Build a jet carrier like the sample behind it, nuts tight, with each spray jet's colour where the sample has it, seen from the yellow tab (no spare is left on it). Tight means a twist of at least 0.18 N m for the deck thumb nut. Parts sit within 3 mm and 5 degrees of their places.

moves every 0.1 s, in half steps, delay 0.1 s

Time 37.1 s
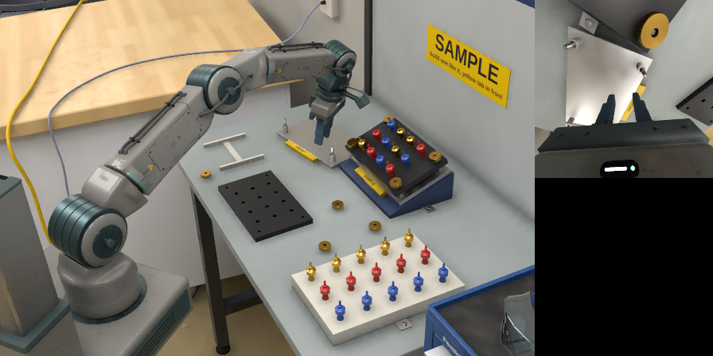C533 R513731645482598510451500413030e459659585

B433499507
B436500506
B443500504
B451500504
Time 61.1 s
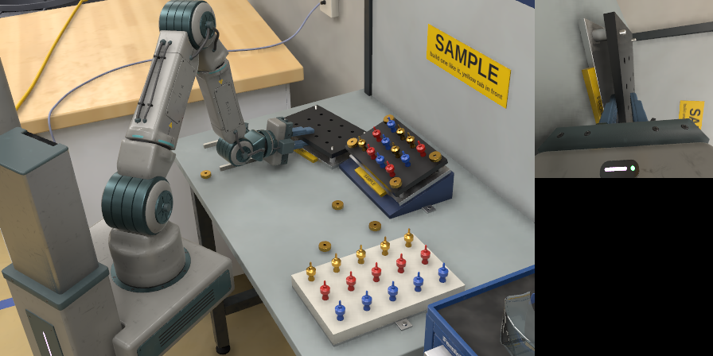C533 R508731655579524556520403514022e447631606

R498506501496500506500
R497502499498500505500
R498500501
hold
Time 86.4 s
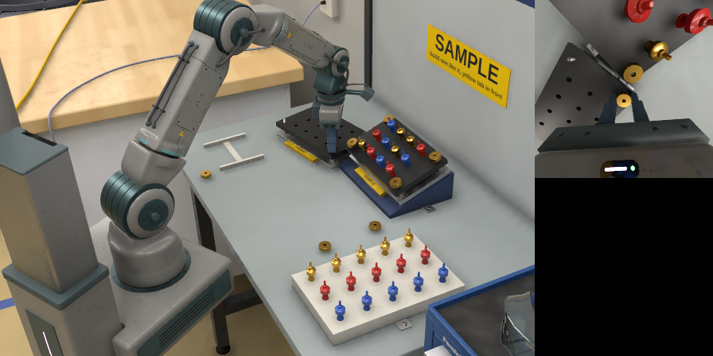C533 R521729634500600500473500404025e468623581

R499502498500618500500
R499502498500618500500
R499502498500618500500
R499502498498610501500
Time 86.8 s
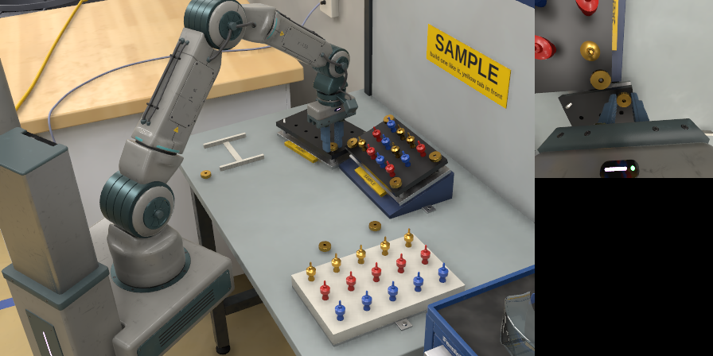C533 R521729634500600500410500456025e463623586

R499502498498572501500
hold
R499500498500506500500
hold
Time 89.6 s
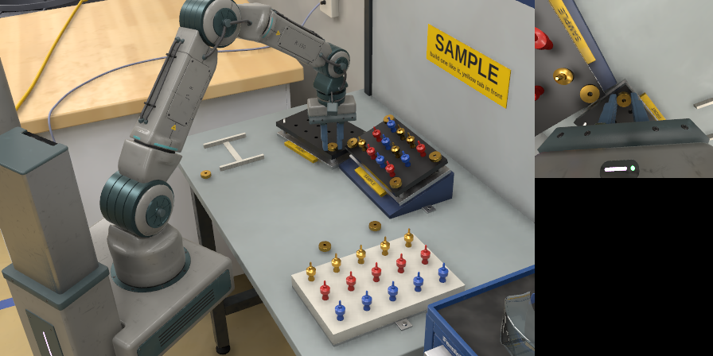C533 R521729634500600500400500497024e461623589

hold
R500500500500452500510
R500500500500406500508
R502500499500384500500
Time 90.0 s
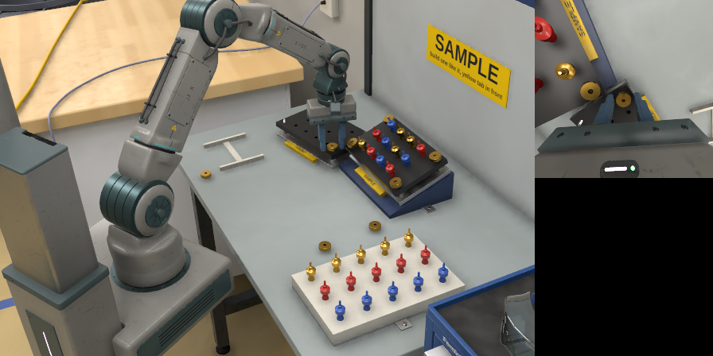C533 R521729634500600500403500476033e461623589

R500500500500382500500
R500500500500382500500
R500498500500384500500
R500498500500384500500e527500470
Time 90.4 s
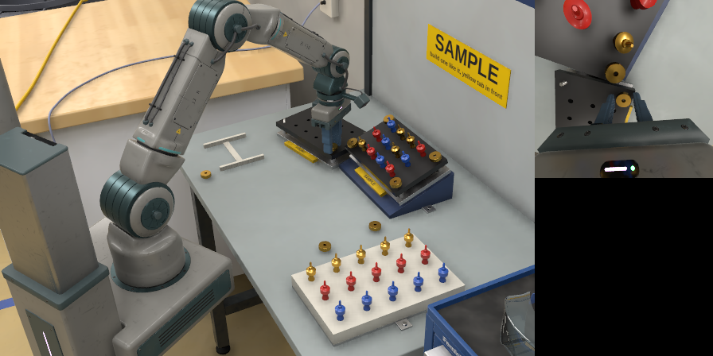C533 R521729634500600500453500412032e466623584

R500500500500384500500
R500500500500384500500
R499500503500400500468
R498500501500476500500
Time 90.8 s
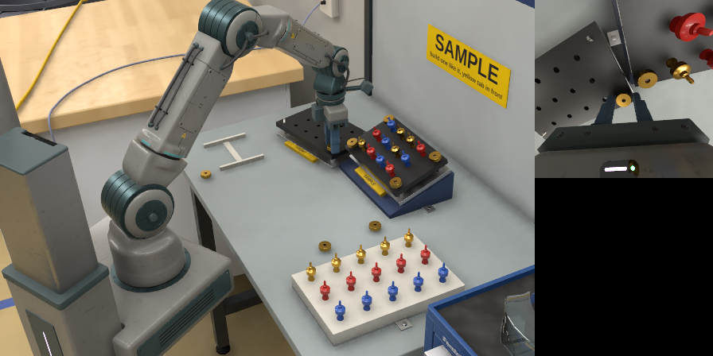C533 R521729634501600500534500406032e471623578

R500502500500562500500
R500502500500608500500
R500502500500618500500
R500502500500618500500
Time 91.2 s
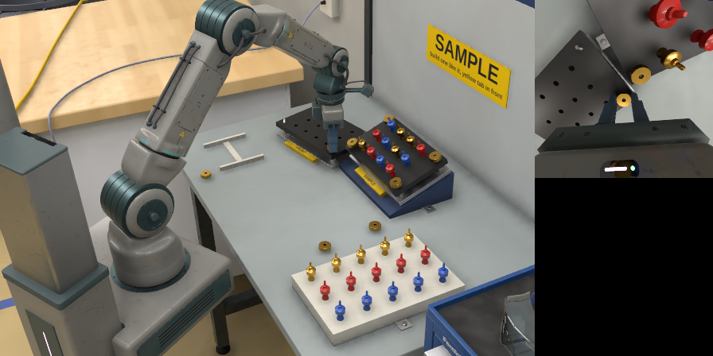C533 R521729634500600500494500400024e469623580

R500502500500618500500
R499502498500618500500
R501502497500618500500e482502520
R501502497500618500500
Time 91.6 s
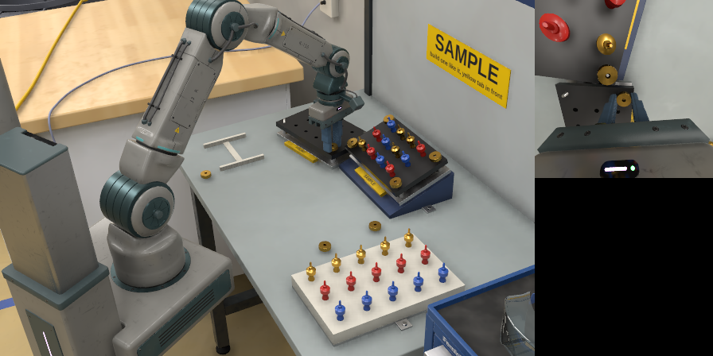C533 R521729634500600500421500439024e464623585

R501502497498610501500
R501502497498570501500
R501502497498528501500
hold
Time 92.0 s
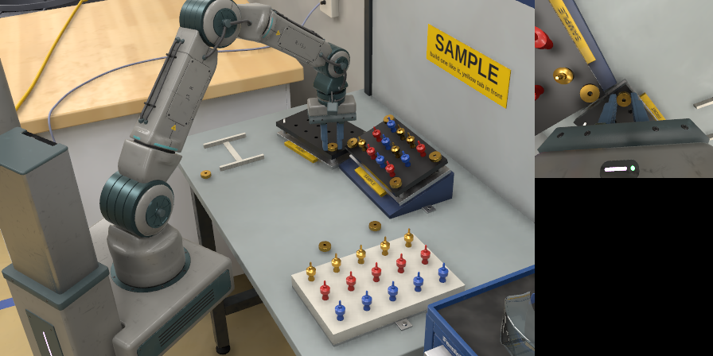C533 R521729634500600500400500496024e461624589

R501502497500500500500
hold
hold
R500500500500500500500
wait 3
R501500497500452500510
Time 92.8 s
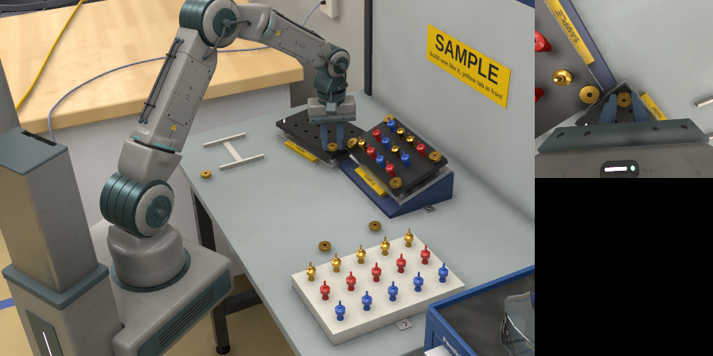C533 R521729634500600500400500498024e460624589

R501502497500406500508
R501502497500384500500
R500500500500382500500
R499498503500382500500
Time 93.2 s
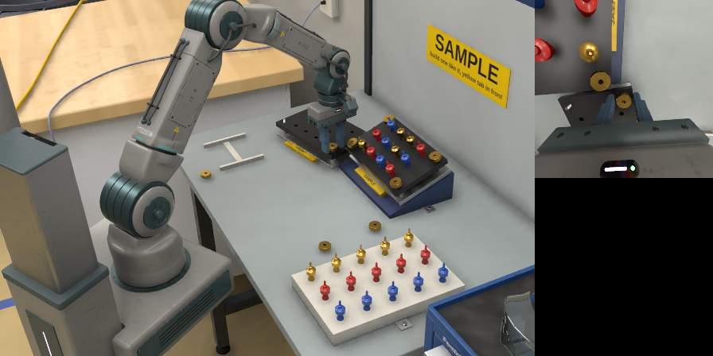C533 R521730634500600500421500439032e463623586

R499498503500384500500
R498500501500384500500
R500500500500384500500e528502469
R500500500501384502500
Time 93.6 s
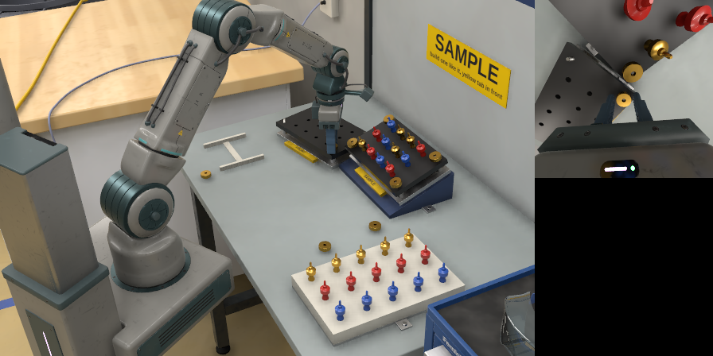C533 R521729634501600500493500400032e468623582

R502500499501400502468
R502500499500476500500
R500500500500562500500
R500500500500608500500
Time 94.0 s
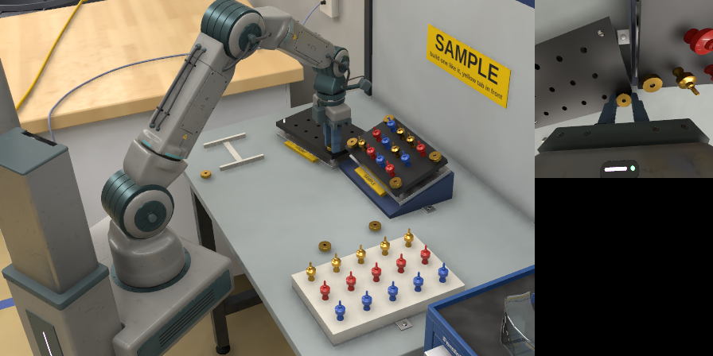C533 R521729634500600500534500406025e472624577

R499500498500618500500
R499500498500618500500
R501500497498616501500
R501500497498616501500
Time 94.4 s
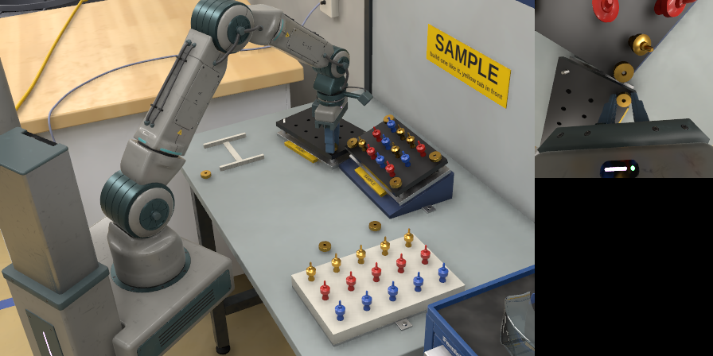C533 R521729634500600500462500408025e467623582

R501500497497616499500
R501500497497616499500
R501500497498608501500
R501500497500570500500
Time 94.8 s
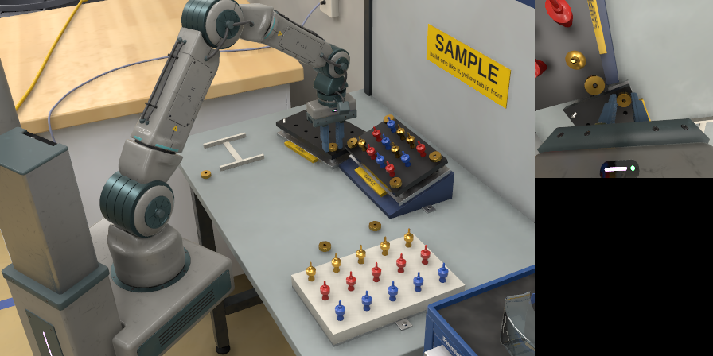C533 R521729634500600500403500476025e462623588

R501500497500528500500
hold
hold
R501500497500452500510
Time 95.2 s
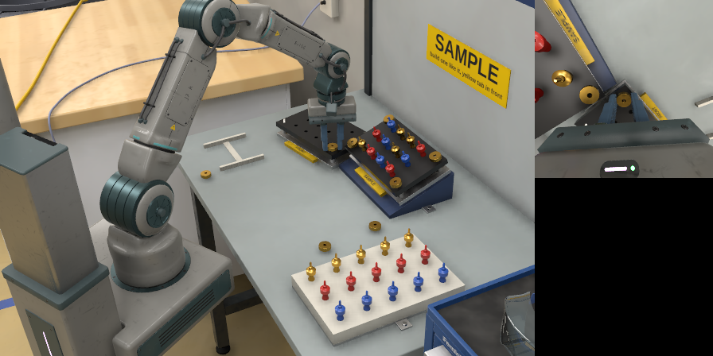C533 R521729634500600500400500498025e460624590

R501500497500406500507e523496476
R502500499500384500500
R499500503500382500500
R499500503500382500500
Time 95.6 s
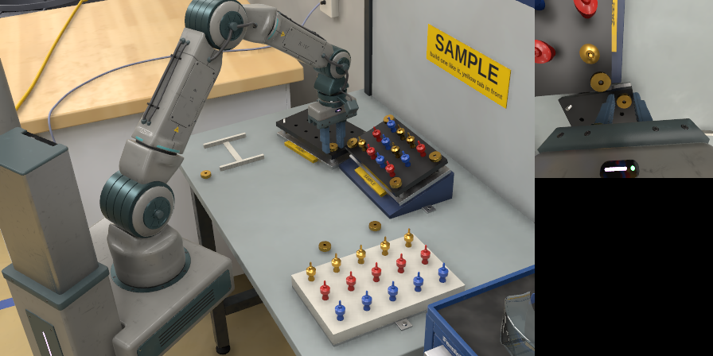C533 R521729634500600500421500439032e463623586

R498500501500382500500
R498498501500384500500
R498500501500384500500e527502470
R500500500500384500500
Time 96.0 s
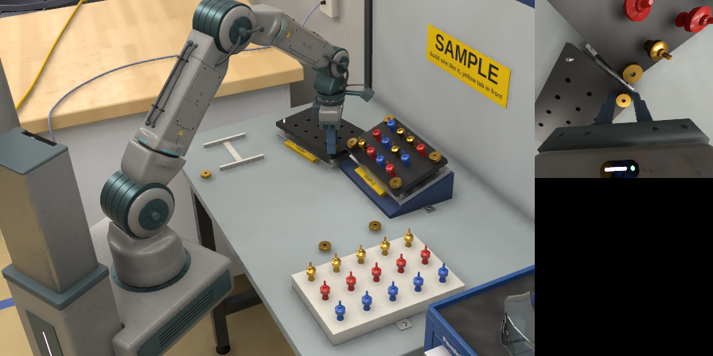C533 R521729634501600500493500400032e468623582

R502500499501400502468
R499500503501476502500
R500500500500562500500
R502500499499608498500
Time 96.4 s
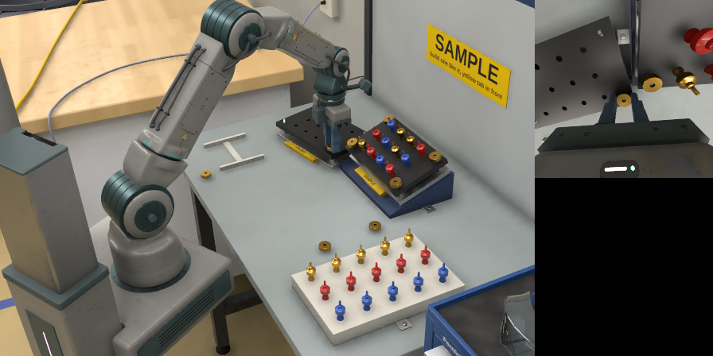C533 R521729634500600500533500406024e472624577

R502500499500616500500
R502500499500616500500
R501500497500618500500
R501502497499618498500
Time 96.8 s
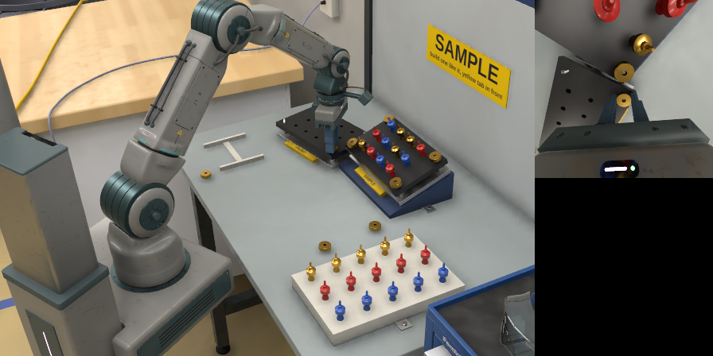C533 R521729634500600500453500412024e467623582

R501502497497616499500
R501502497498616501500
R501502497498608501500e484504519
R501502497498570501500
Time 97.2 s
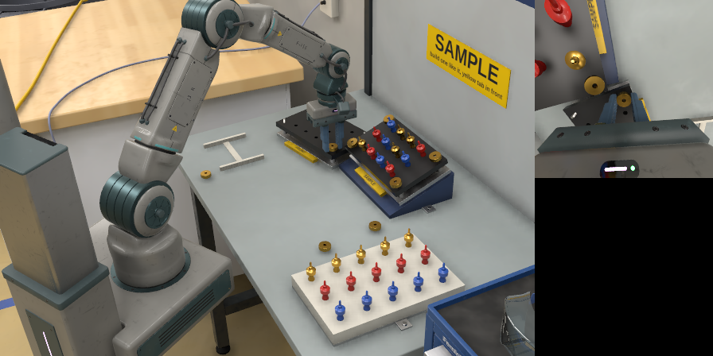C533 R521729634500600500403500476024e462624588

R501502497500528500500
hold
hold
R500500500500500500500
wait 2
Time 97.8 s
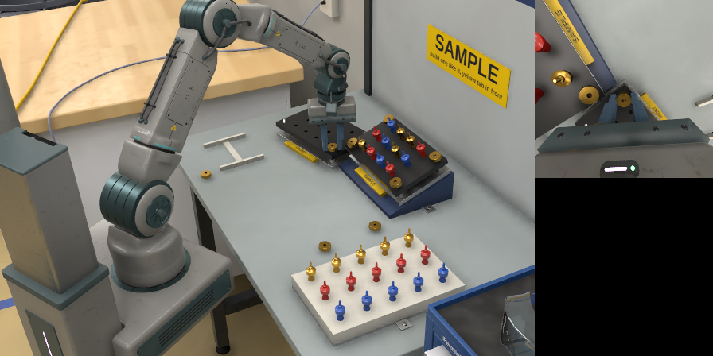C533 R521729634500600500400500498024e461624589

hold
R500500500500500500500
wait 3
R500500500500492500510
R501500497498452501508
R502500499500408500500
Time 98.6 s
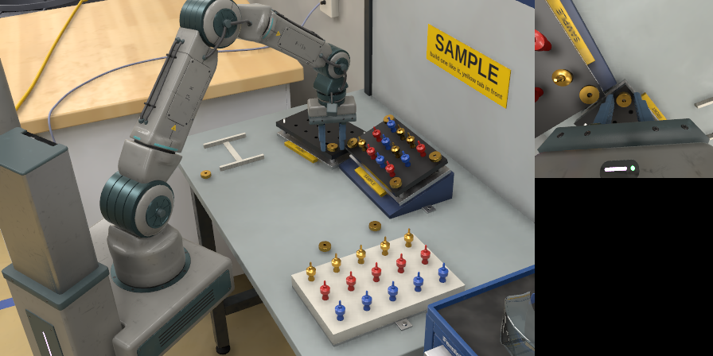C533 R521730634500600500400500493034e461624589

R502500499500386500500
R500500500500384500500
R500500500500384500500
R500500500502384499500
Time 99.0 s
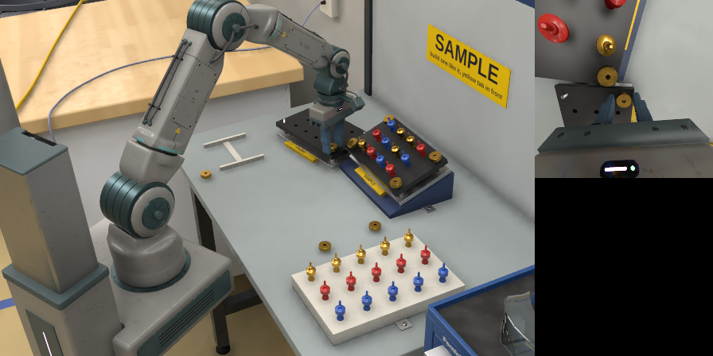C533 R521730634500600500436500423032e465623585

R500500500502384499500
R498498501500384500500e527502472
R501500502500384500500
R500500500500398500468
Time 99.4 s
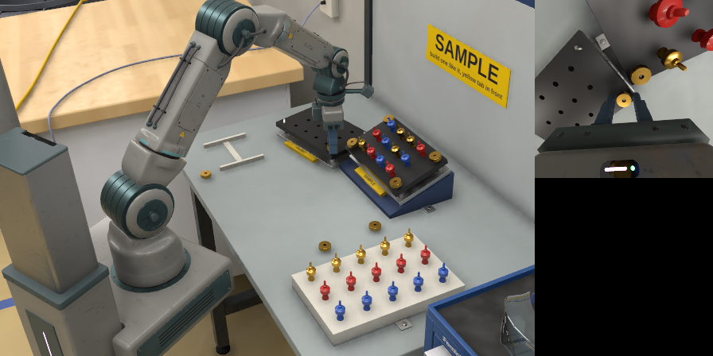C533 R521729634501600500514500401032e469623580

R500500500500476500500
R497500499498562501500
R499500498498608501500
R499500498500618500500
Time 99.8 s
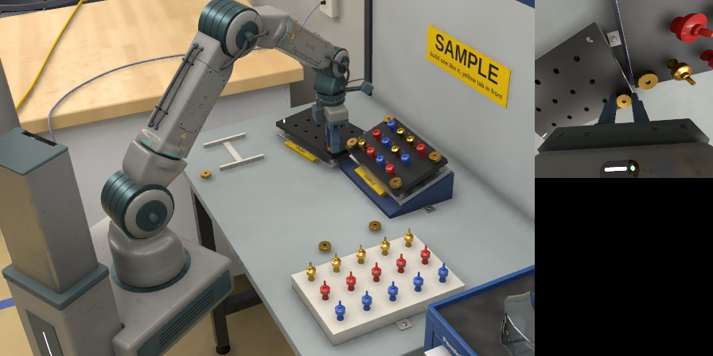C533 R521730634501600500524500403025e471624579

R499500498500618500500
R499500498500616500500
R499500498500616500500
R500500500500616500500
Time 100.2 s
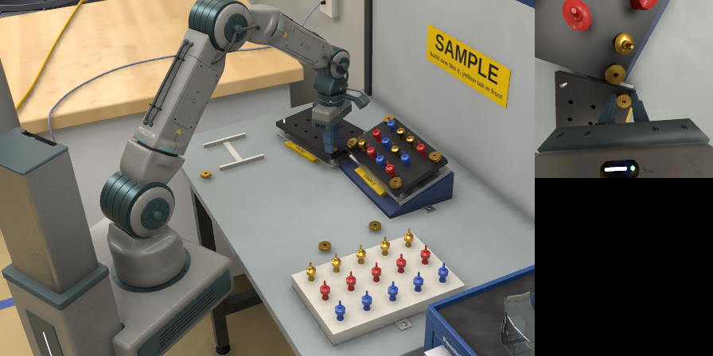C533 R521730634500600500436500424025e466623584

R500500500498618501500e481504523
R500500500498610501500
R500500500500570500500
hold
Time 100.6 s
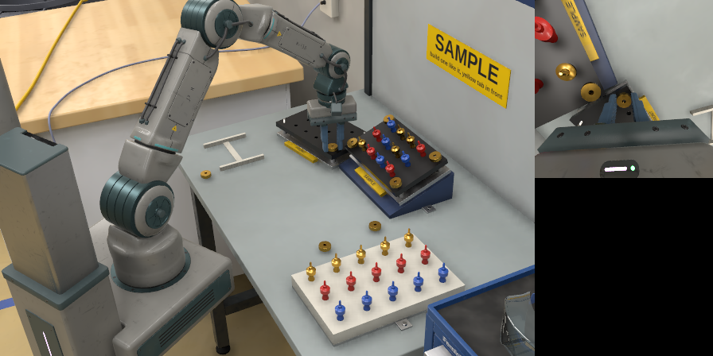C533 R521730634500600500400500492025e461624589

R502500499500504500500
hold
R502500499500492500510
R502500499500454500507
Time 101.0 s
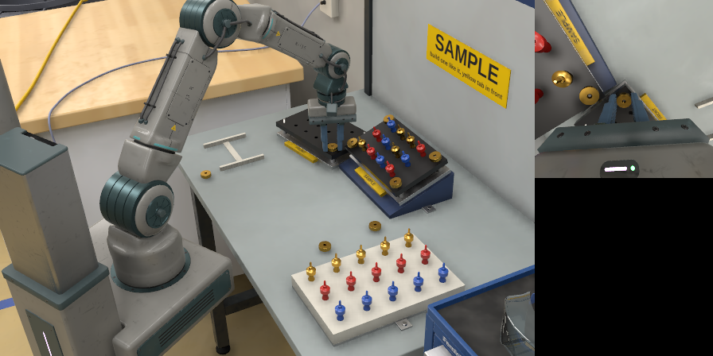C533 R521730634500600500400500497027e461624589

R500500500500410500500
R500500500500388500500
R500500500500384500500
R501498502502384499500
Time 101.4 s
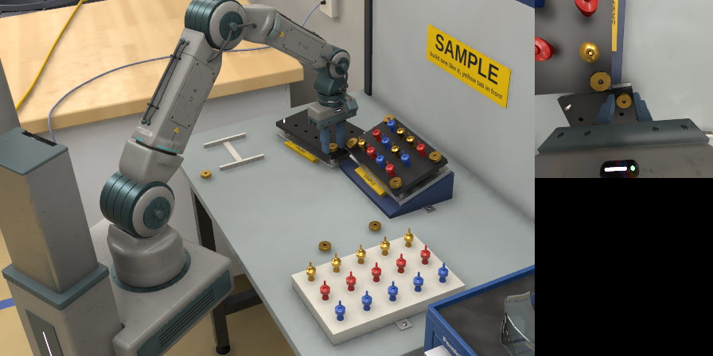C533 R521730634500600499421500439032e463624587

R498498501500384500500
R498500501500384500500e527500472
R501500502501384502500
R502500499501384502500
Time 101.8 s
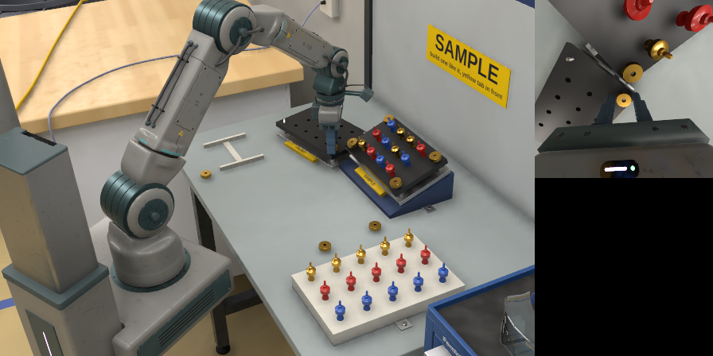C533 R521730634501600500493500400032e468623581

R500500500500398500468
R498500501500476500500
R500500500500562500500
R500500500500608500500
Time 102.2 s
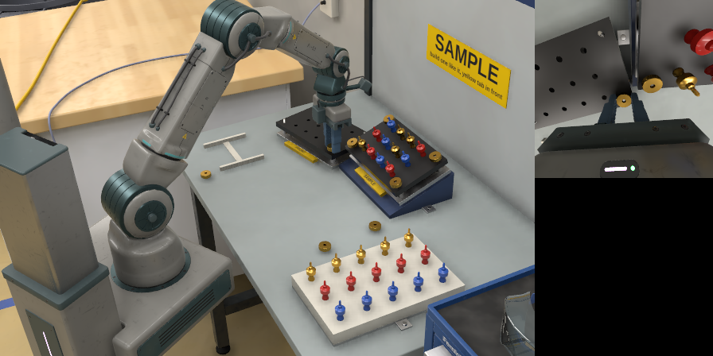C533 R521730634500600500533500406025e472624578

R500500500500616500500
R500500500500618500500
R500500500500618500500
R500500500498616501500
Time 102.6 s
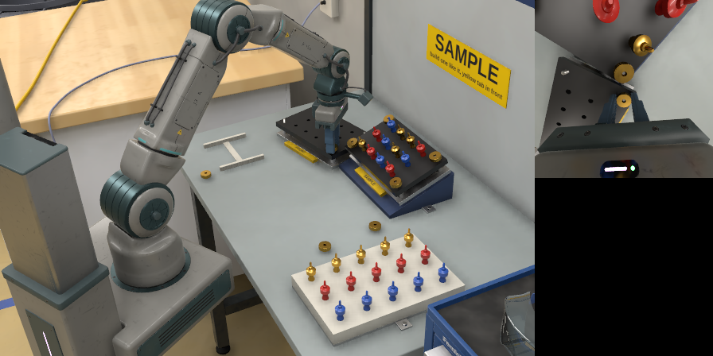C533 R521730634500600500452500412025e467623583

R502500499498616501500e482504520
R502500499500616500500
R502500499500608500500
R502500499500570500500
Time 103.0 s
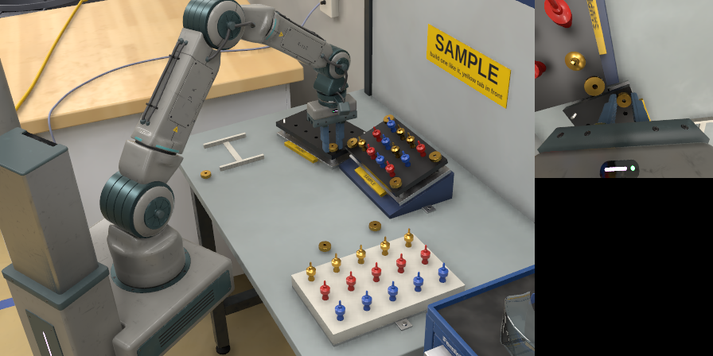C533 R521730634500600500403500476025e462624587

R502500499499528498500
hold
hold
R502500499500452500510
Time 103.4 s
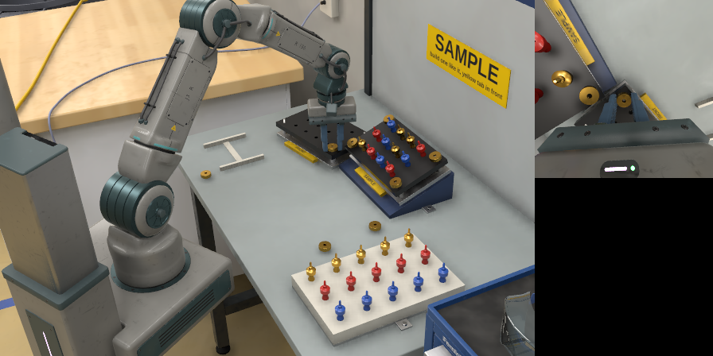C533 R521730634500600500400500497025e460624589

R502500499500406500507
R502500499500384500500
R499500503500384500500
R499500503500384500500
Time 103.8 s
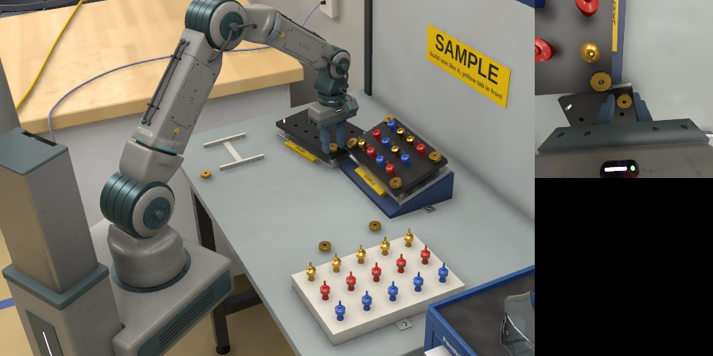C533 R521730634500600500415500447032e463624586

R500500500500384500500
R500500500502384499500e527498470
R500500500500384500500
R500500500500384500500
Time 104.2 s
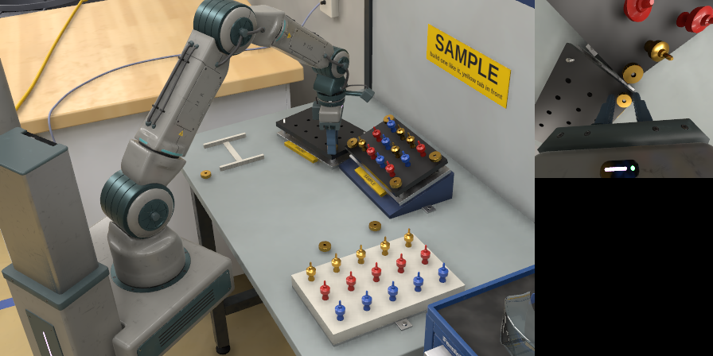C533 R521730634501600500493500400032e468623581

R498500501501398502468
R500500500501470502500
R500500500500550500500
R500500500499594498500
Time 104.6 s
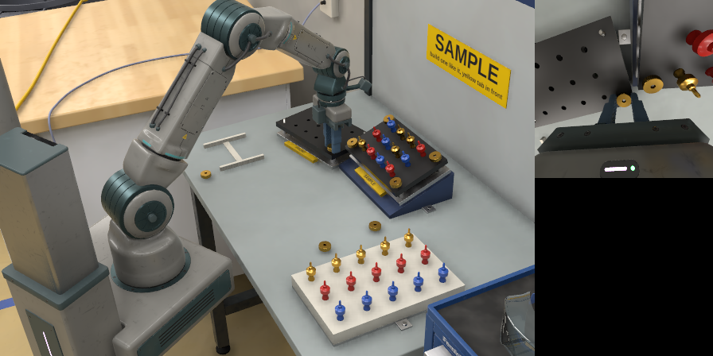C533 R521730634500600500536500407024e472624578

R500500500500602500500
R500500500500602500500
R502500499498602501500
R502500499498602501500
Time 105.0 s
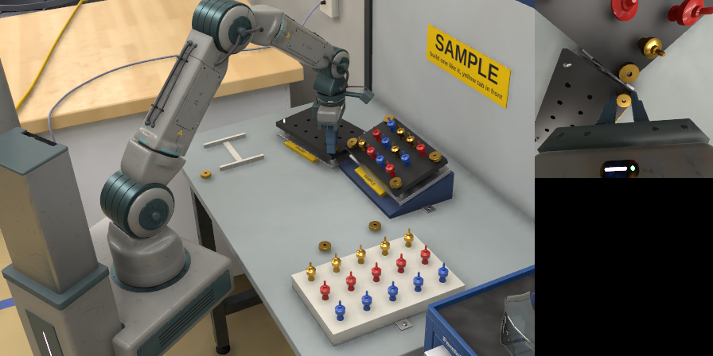C533 R521730634500600500465500406024e467623582

R502500499500594500500e485502517
R502500499499560498500
R502500499499524498500
hold
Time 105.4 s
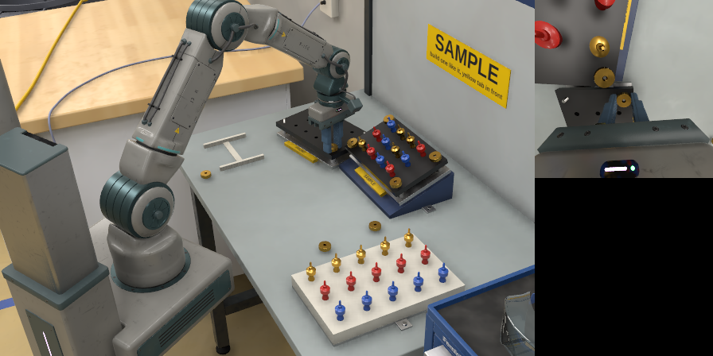C533 R521730634500600500422500437024e464623586

R502500499500502500500
hold
R502500499500506500500
R502500499500532500500
R502500499500558500500
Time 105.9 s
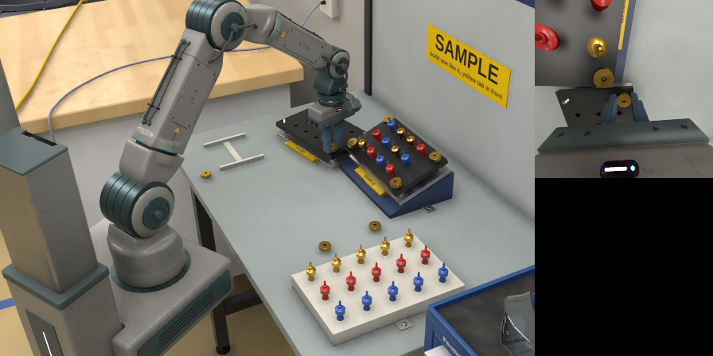C533 R521730634500600500421500438024e464623586

R502500499500548500500
hold
hold
hold
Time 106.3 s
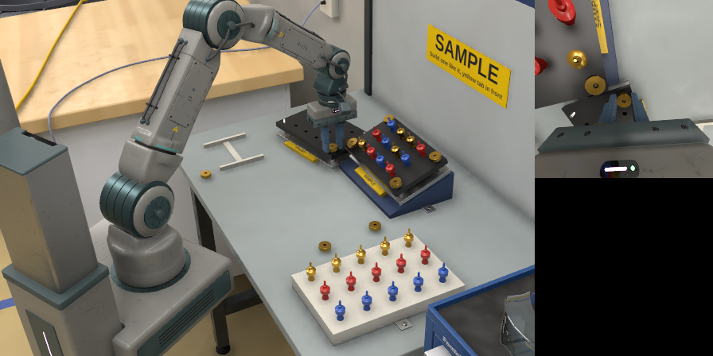C533 R521730634500600500407500463024e462624588

R502500499500536500500
R502500499500564500500
R502500499499550498500
R501500502499520498500
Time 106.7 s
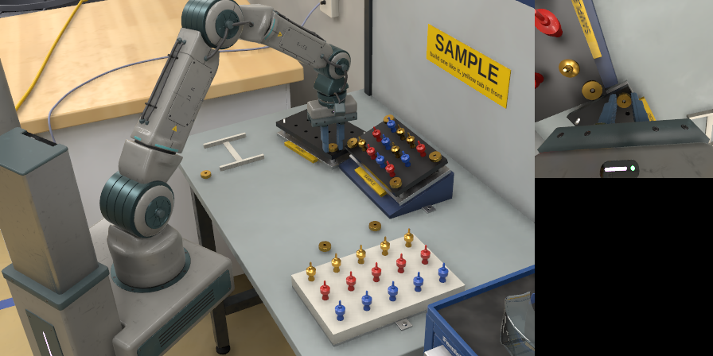C533 R521730634500600500401500484025e461624589

hold
R503500501500502500500
hold
R503500501500502500511
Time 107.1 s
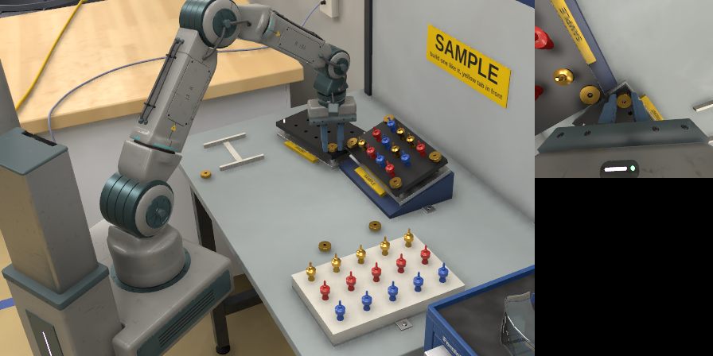C533 R521730634500600499400500493025e460624590

hold
hold
hold
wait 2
R498482496500496500506
